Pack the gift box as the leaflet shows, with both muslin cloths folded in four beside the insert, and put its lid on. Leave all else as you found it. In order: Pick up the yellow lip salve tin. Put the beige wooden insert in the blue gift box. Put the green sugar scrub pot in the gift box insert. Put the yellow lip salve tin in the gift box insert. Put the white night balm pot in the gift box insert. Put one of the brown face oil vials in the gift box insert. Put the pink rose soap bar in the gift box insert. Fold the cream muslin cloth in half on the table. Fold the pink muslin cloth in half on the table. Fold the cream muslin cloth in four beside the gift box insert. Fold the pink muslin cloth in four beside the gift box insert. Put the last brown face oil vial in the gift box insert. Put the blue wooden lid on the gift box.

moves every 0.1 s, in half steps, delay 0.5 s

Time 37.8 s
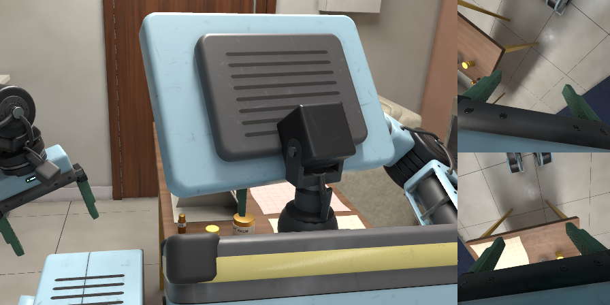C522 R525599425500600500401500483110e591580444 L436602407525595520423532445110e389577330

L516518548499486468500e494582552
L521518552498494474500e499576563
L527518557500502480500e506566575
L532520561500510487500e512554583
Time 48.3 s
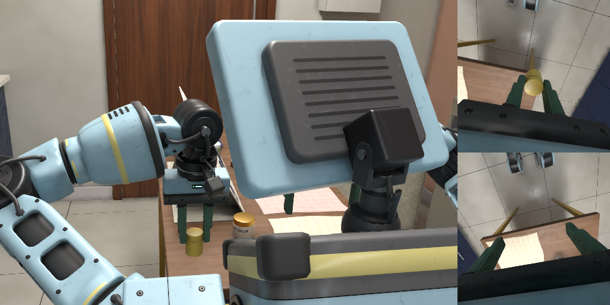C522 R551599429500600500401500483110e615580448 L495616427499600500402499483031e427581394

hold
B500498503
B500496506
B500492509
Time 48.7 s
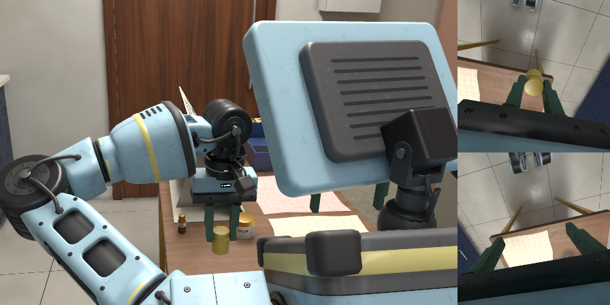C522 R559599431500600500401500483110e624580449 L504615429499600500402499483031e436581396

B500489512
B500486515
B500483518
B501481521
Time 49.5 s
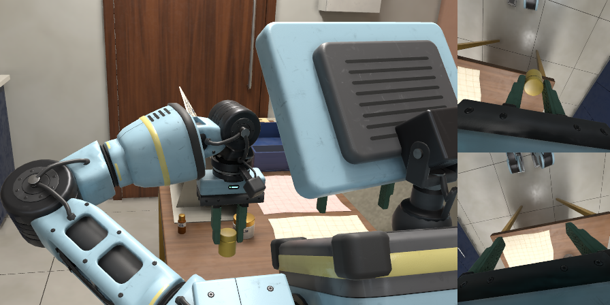C522 R561599431500600500403500477110e625580454 L506616426500600500403500477031e441581391

B501470533
L500500500 B501468535
B501467538
B501465539
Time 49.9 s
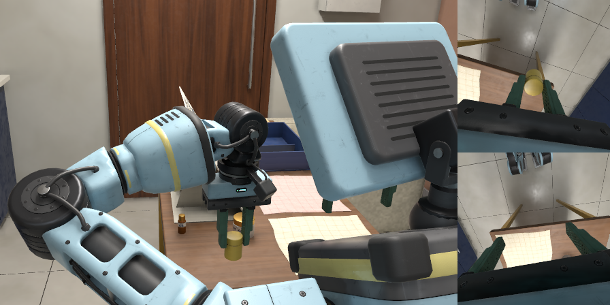C522 R563599433500600500404500470110e626580460 L509616424500600500405500470031e447581383

B502464540
B502463541
B502462543
B501462543
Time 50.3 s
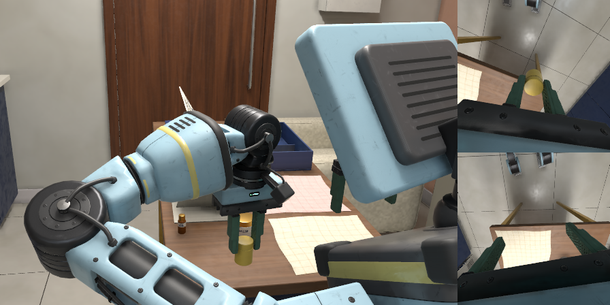C522 R567599435500600500408500460110e626580469 L513616420500600500408500460031e457581373

B501461544
B502460545
B502460544
B502460544
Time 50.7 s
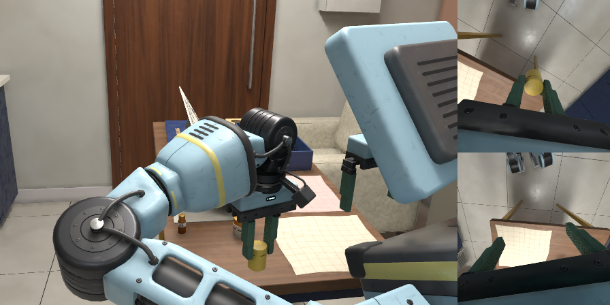C522 R571599438500600500415500448110e625580479 L520616416500600500415500447031e469581362

B501461544
B501461544
B501462543
B502463542
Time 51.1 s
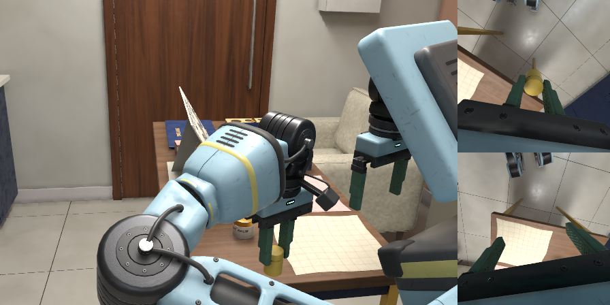C522 R575599442500600500422500437110e623580489 L527616413500600500423500437031e483581353

B502464540
B501465539
B501466537
B501468536
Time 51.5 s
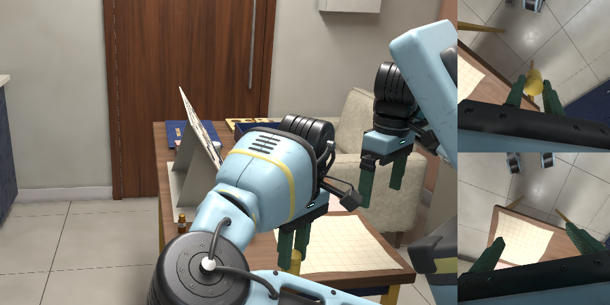C522 R578599446500600500432500427110e619580499 L535616411500600500432500427031e499581346

B501470533
B501472531
B501474529
B500477527
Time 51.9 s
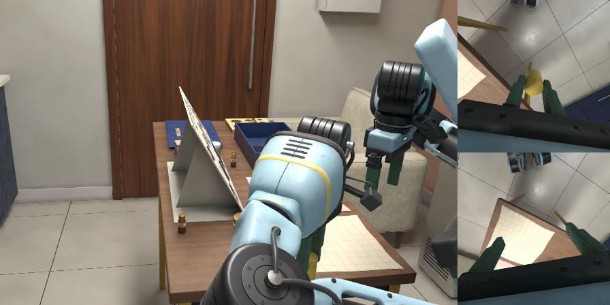C522 R580599449500600500439500420110e615580508 L540616410500600500440500420031e514581341

B500479524
B500481521
B501483518
B501486515
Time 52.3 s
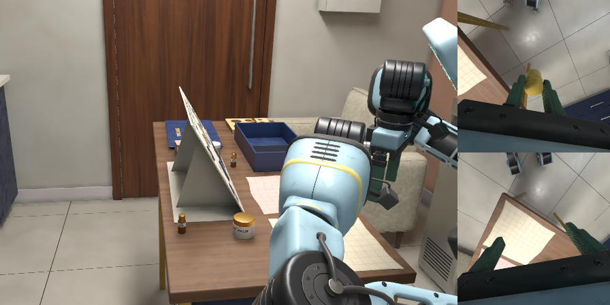C522 R581599453500600500448500414110e610580515 L546616410500600500449500414031e526581339

B500489513
B500492510
B500495506
hold
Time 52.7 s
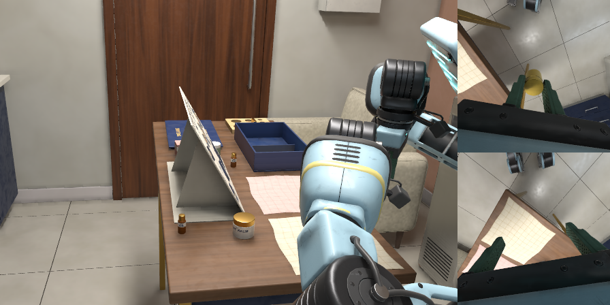C522 R582599455500600500453500412110e607580519 L549616410500600500453500412031e534581338

hold
B500499501
B500497503
B500496504
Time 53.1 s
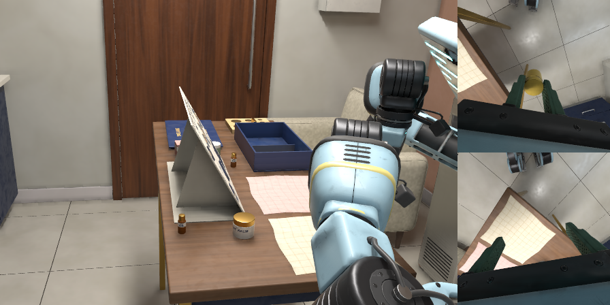C522 R582599457500600500456500410110e605580521 L551616410500600500456499410031e538581337

B500496504
B500495505
B500495506
B500494507
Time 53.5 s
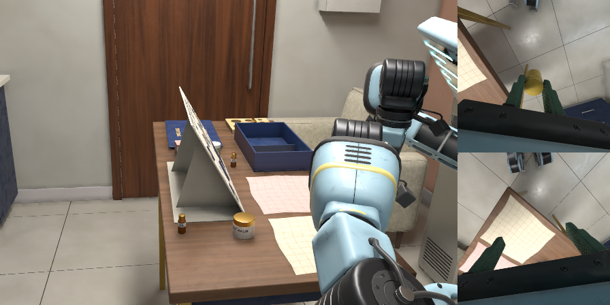C522 R582599457500600500456500410110e605580521 L551616410500600500457500410031e539581337

B500493508
B500492509
B500491510
B500491510
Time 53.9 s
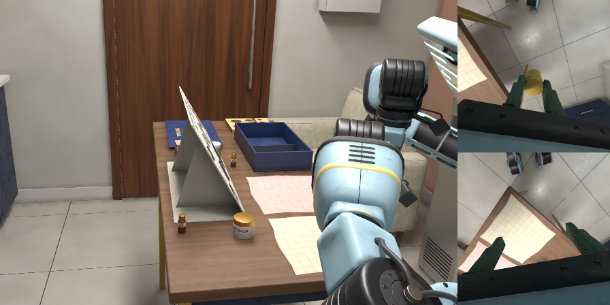C522 R582599457500600500458500409110e604580522 L552616411500600500458500409031e541581337

B500491510
B500490511
B500490512
B500490512
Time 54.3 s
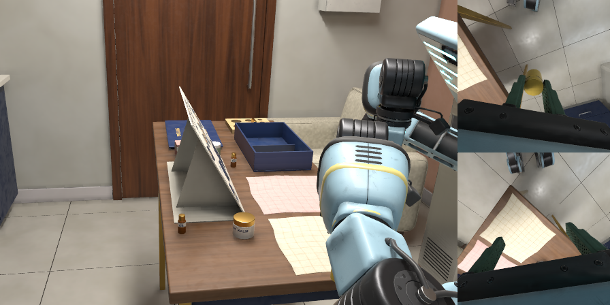C522 R582599458500600500460500408110e603580523 L553616411500600500460500408031e544581337

B500489511
B500489512
B500489512
B500489512
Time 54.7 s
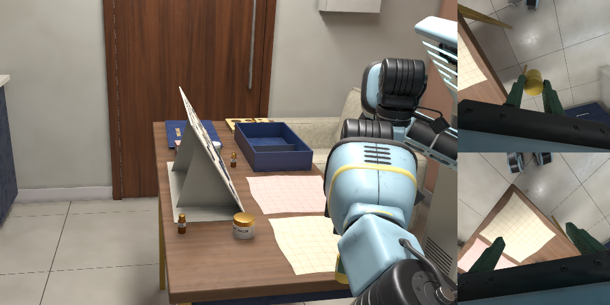C522 R583599459500600500463500407110e601580525 L555616411500600500464500407031e548581337

B500490512
B500490512
B500490511
B500490510
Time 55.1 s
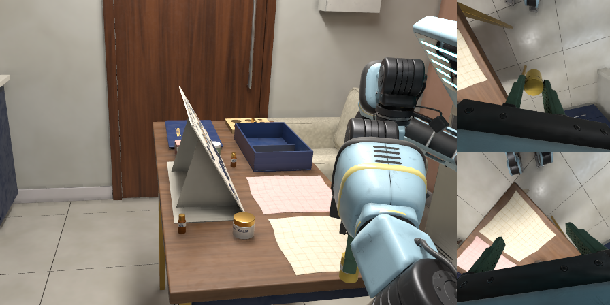C522 R583599461500600500466500406110e599580527 L557616411500600500467500406031e553581337

B501491510
B501491510
B500492509
B500493508
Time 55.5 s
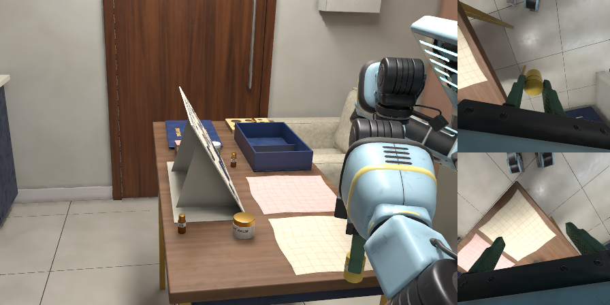C522 R583599462500600500470500405110e596580529 L559616412500600500470500405031e558581338

B500494507
B500494507
B500495506
B500496505
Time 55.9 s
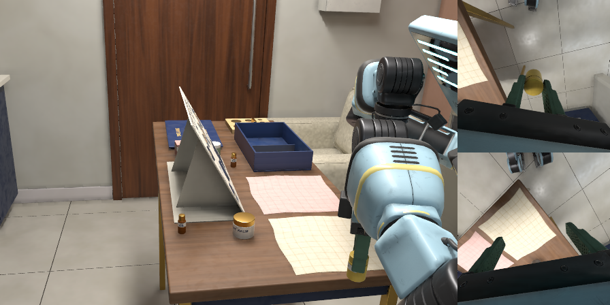C522 R583599463500600500473500404110e594580531 L560616412500600500473500404031e561581338

B500497503
B500497502
B500498502
hold
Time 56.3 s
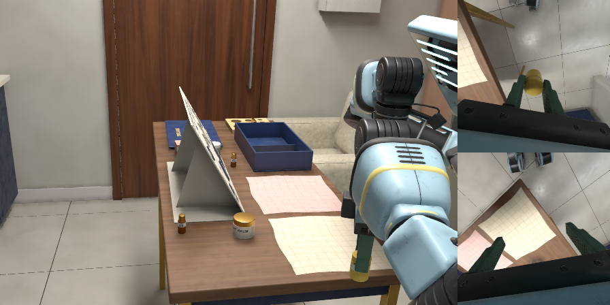C522 R583599464500600500475500403110e593580531 L562616413500600500475499403031e564581339

hold
hold
hold
hold
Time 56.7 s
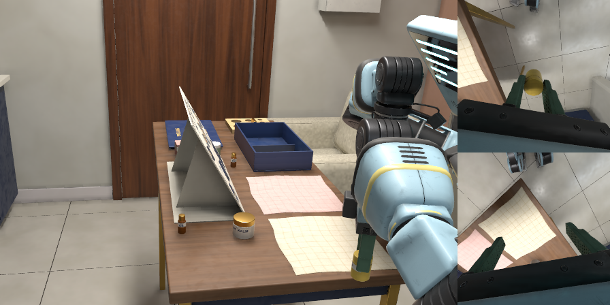C522 R583599464500600500475500403110e593580532 L562616413500600500476499403031e565581339

hold
hold
hold
hold
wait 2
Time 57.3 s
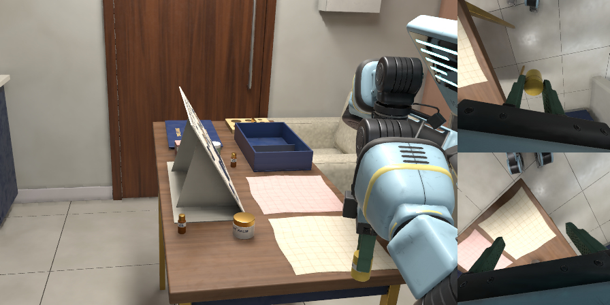C522 R583599464500600500475500403110e592580532 L562616413500600500476500403031e565581339

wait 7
B500499501
B499496504
B498491508
B497486512
B496482516
B495478519
B494475522
B493472525
B493469528
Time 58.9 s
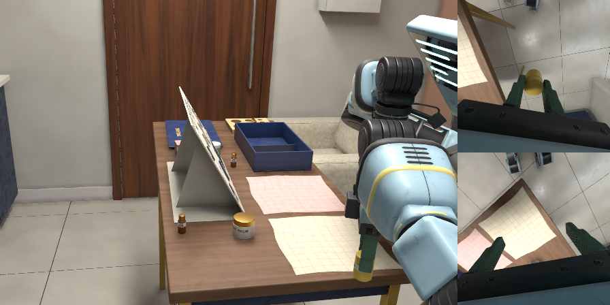C522 R584599465500600500478500403110e592580533 L564616413500600500478500402031e569581340

B493466530
B492464531
B492463532
B492462533
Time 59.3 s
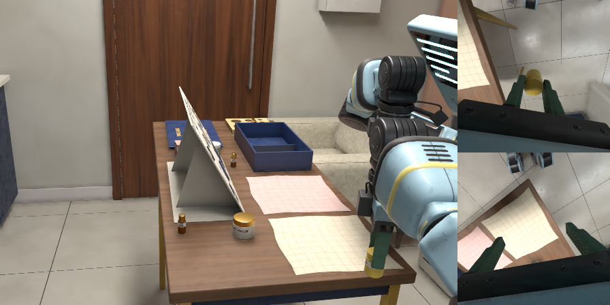C522 R587599470500600500484500401110e591580538 L571616416500600500484500401031e580581343

B492462534
B492462534
B492464532
B493465531
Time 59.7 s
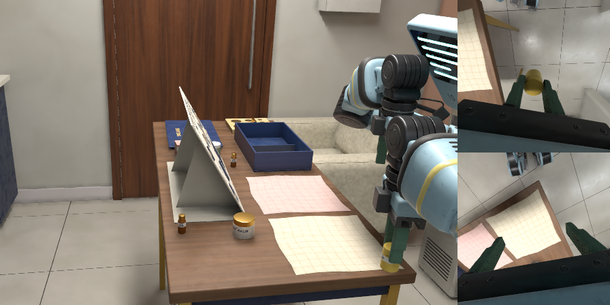C522 R592599477500600500495500400110e588580544 L581616422500600500495500400031e596581349

B493467530
B493468528
B493471525
B494475522
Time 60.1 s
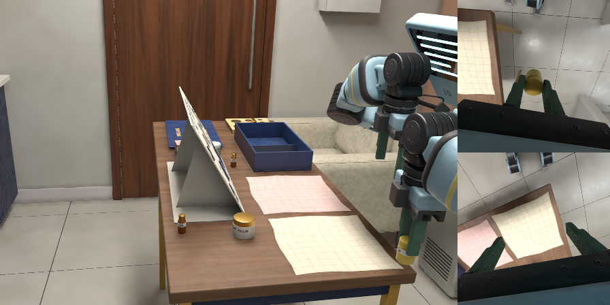C522 R595599484500600500505500400110e584580551 L590616429500600499505499400031e612581357

B495479519
B496482516
B497486512
B498491508
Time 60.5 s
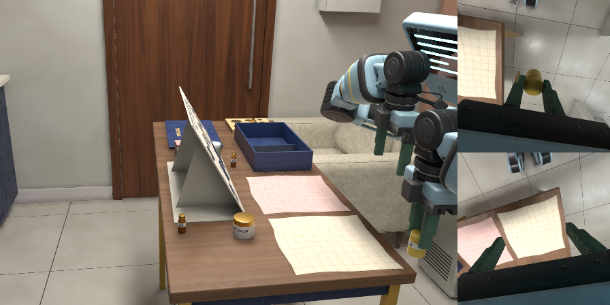C522 R597599490500600500513500401110e581580556 L596615435500600499513499401031e625581366

hold
B500499501
B500498500
B500495500
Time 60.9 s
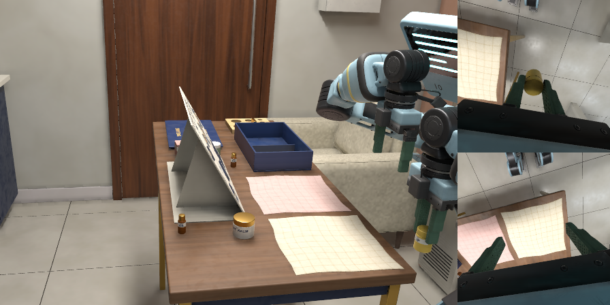C522 R598599494500600500517500401110e579580559 L600615438500600499518499402031e632581371

B501493500
B501491500
B501488500
B501486500
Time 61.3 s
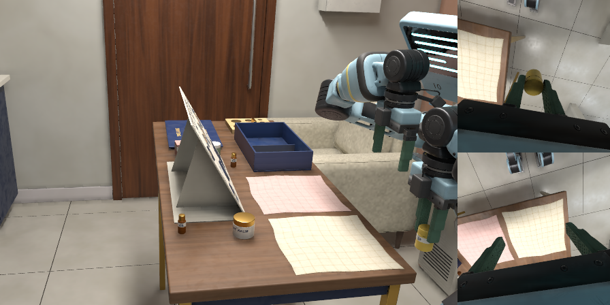C522 R598599493500600500517500402110e578580559 L600616438500600500518500402031e633581372

B502484500
B502483500
B502481500
B502479500
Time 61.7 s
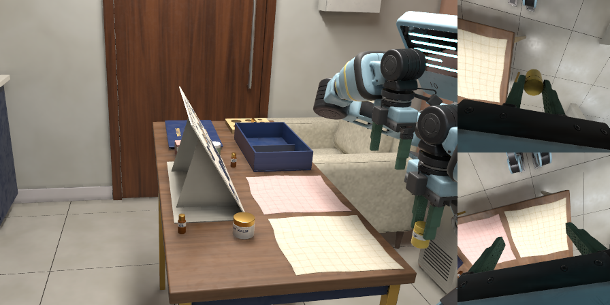C522 R597599497500600500517500402110e577580563 L599616442500600500518500402031e632581375

B502476500
B502475500
B503473500
B503472500
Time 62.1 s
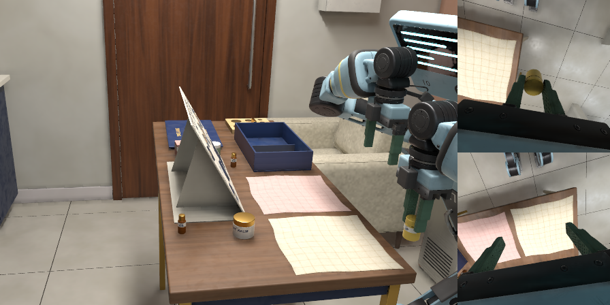C522 R594599505500600500517500402110e575580570 L596616450500600500518500402031e630581383

B503470500
B503468500
B503467501
B504466501
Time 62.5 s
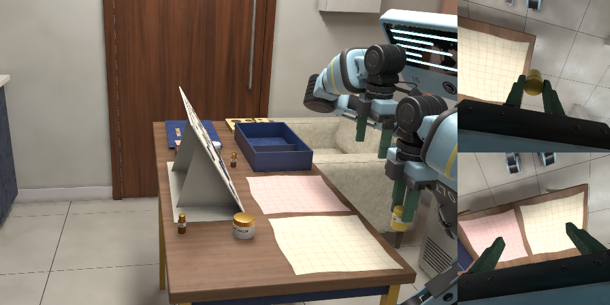C522 R591599516500600500517500402110e572580581 L593616461500600500518500402031e627581393

B504465500
B504464500
B503462500
B503461500
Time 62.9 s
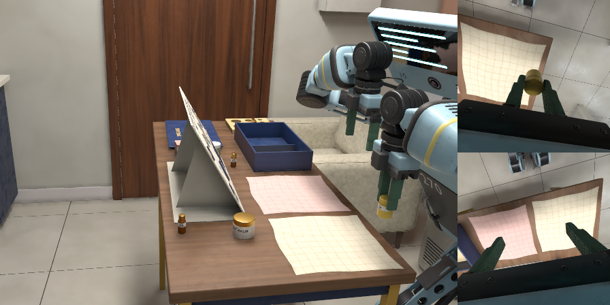C522 R588599528500600500518500402110e569580594 L590616473500600500518500402031e623581406

B504461500
B504461500
B504460500
B504460500
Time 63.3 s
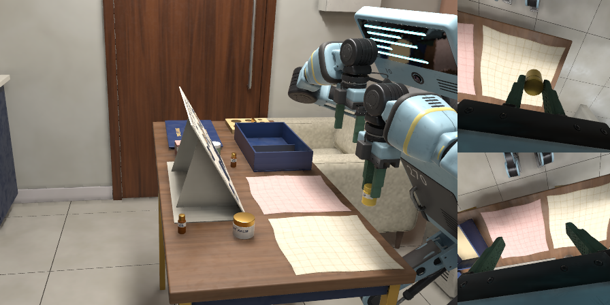C522 R583599545500600500518500402110e564580609 L585616490500600500518500402031e619581421

B504460500
B504459500
B504459500
B504460500
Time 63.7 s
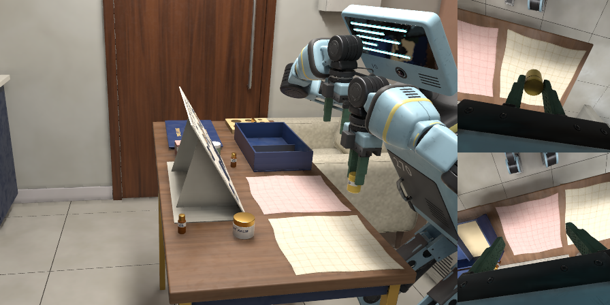C522 R578599562500600500518500402110e559580625 L580616506500600500518500402031e614581438

B504460500
B504460500
B504461500
B504461500
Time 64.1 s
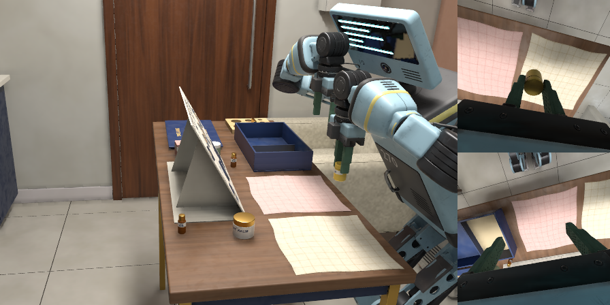C522 R573599579500600500518500402110e555580643 L576616524500600499518499402031e609581455

B504463500
B504464500
B504464500
B503465500
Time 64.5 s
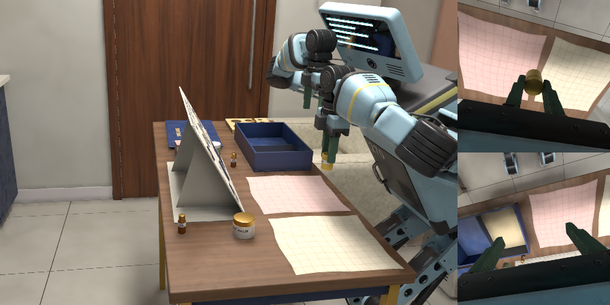C522 R569599596500600500518500402110e550580659 L571616540500600499518499402031e605581472

B503467500
B503468500
B503469501
B503471501
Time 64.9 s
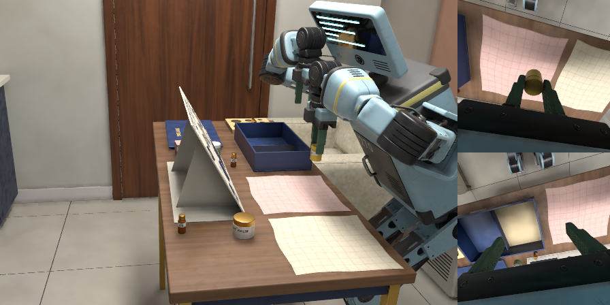C522 R565599609500600500518500402110e545580675 L567616554500600500518500402031e600581488

B503473500
B503474500
B502476500
B502478500
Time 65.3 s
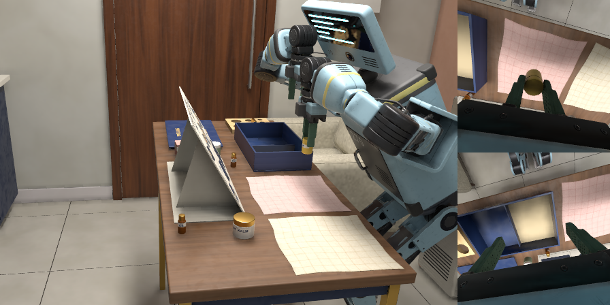C522 R560599625500600500518500402110e542580688 L563616569500600499518499402031e596581501

B502480500
B502482500
B502484500
B501485500
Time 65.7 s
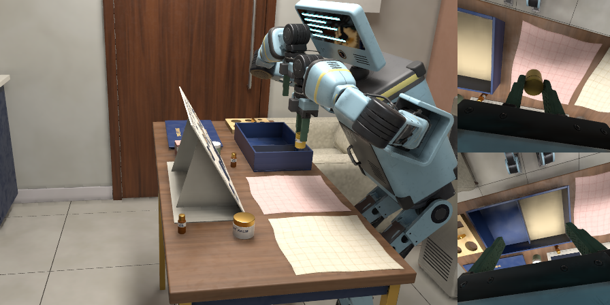C522 R557599635500600500518500402110e538580699 L560616580500600499518499402031e593581512

B501488500
B501490500
B501492500
B501495500
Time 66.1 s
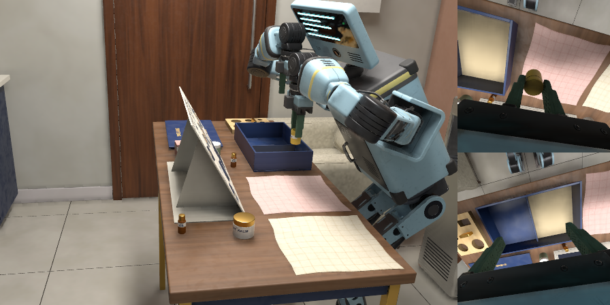C522 R555599642500600500518500402110e536580707 L558616586500600499518499402031e591581520

B500497500
hold
hold
hold
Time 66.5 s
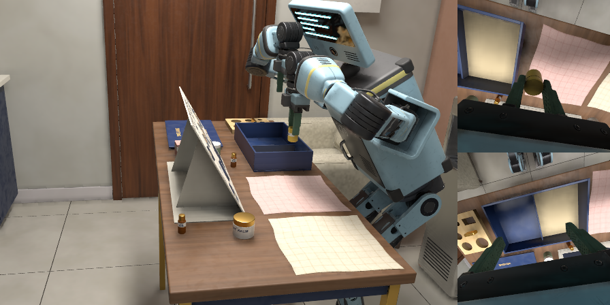C522 R554599646500600500518500402110e535580712 L557616591500600499518499402031e590581524

hold
R496506511500508500496e503490520
R492510523500518500489e507480542
R489516538500524500500e510478560
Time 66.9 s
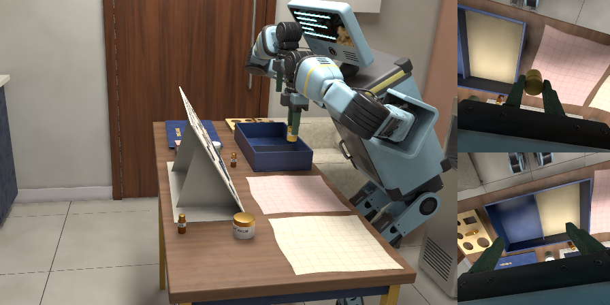C522 R554599647500600500518500402110e535580712 L556616591500600500518500402031e590581525

R486520545500530500493e513480568
R485522546500532500500e516482568
R485520546500532500492e519484566
R485520546500532500500e522482563
R485520546500532500493e524486562
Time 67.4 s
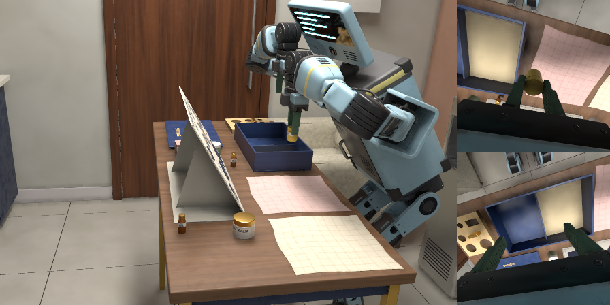C522 R553601650500600500509500400099e536577720 L556616591500600500518500402031e590581525

R485520546500532500500e520496557
R485520546500532500493e515508551
R485520546500532500500e514512549
R486522545500532500493e516516548
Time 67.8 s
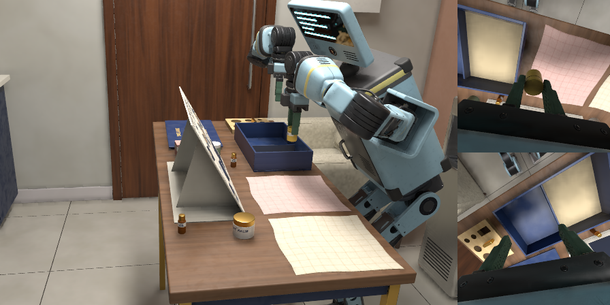C522 R550605660500600500485500401084e540573735 L556616591500600500518500402031e590581525

R486522545500532500500e517516547
R485520546500532500493
R485520546502532499500
R485522546502532499493
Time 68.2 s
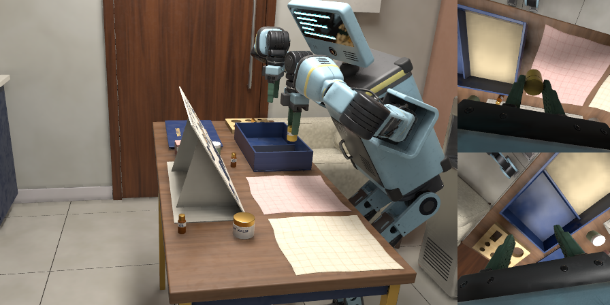C522 R546610670500600500462500408070e544574747 L556616591500600500518500402031e590581525

R485520546500532500500
R486520545500532500493
R485522544500530500500
R487522542500530500494
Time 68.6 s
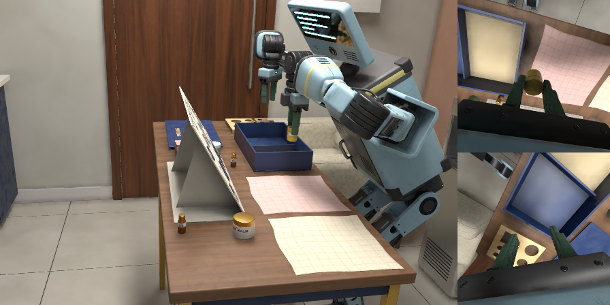C522 R543615682500600500438500421056e548578757 L556616591500600500518500402031e590581525

R488524541500530500500
R488524541500530500500e527514533
R488526541500526500500e528512531
R490528540501520502500
